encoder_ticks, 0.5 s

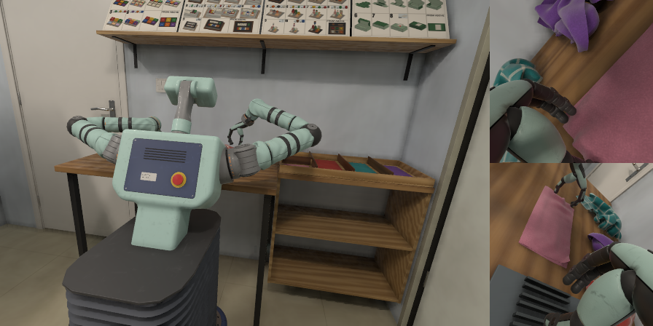R joints 113 82 -56 115 140 -81 17, 511 -132 932, 0 1 -100, 35 94 1, 35, tips 13 16 104, 17 63 105, 3 63 105. L joints 88 95 -49 134 95 -89 95, 537 252 826, 2 0 -100, -100 -1 -2, 56, tips 12 -5 104, 18 -74 105, 4 -74 105. Torso joints 52. Base. Camera -637 -341 1158, 95 13 -27, 15 -99 6
3334,2985,1406,3359,3635,1128,2242,35,13,16,104,17,63,105,3,63,105,3044,3132,1495,3577,3127,1038,3125,56,12,-5,104,18,-74,105,4,-74,105,52,0,0,2048

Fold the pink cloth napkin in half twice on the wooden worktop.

3334,2985,1406,3359,3635,1128,2242,35,13,15,104,17,63,105,3,63,105,3020,3131,1488,3584,3093,1058,3127,57,13,-4,105,18,-74,105,4,-74,105,52,0,0,2048
